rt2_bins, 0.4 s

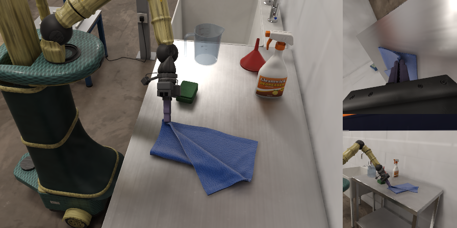R 513 -233 41, 10 -68 -73, 8 73 -68, 3. Camera 650 -1036 823, -11 72 -68, 99 15 0

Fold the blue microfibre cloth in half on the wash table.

0 129 131 120 128 128 128 255
